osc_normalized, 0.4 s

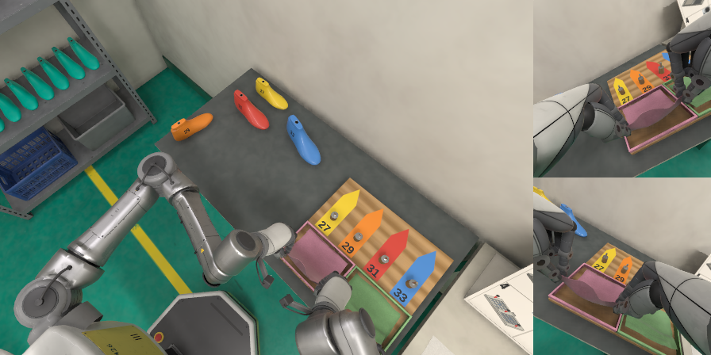R 534 -228 146, -3 18 -98, 99 -9 -5, 0, tips 17 43 136, 19 56 136, 7 49 68, -11 47 60. L 545 -96 145, -6 -17 -98, -99 9 5, 0, tips 17 -43 135, 18 -56 136, 7 -48 68, -11 -47 60. Base. Camera 446 -186 978, 26 31 -91, 64 -76 -7

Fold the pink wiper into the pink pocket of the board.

[-0.010, 0.000, -0.013, 0.000, 0.000, 0.000, 1.00, 0.000, 0.000, 0.000, 0.000, 0.000, 0.000, 0.000, 0.000, 0.000, 0.000, 0.000, 0.000, -0.009, 0.003, -0.004, 0.000, 0.000, 0.000, 1.00, 0.000, 0.000, 0.000, 0.000, 0.000, 0.000, 0.000, 0.000, 0.000, 0.000, 0.000, 0.000, 0.000, 0.000, 0.000]
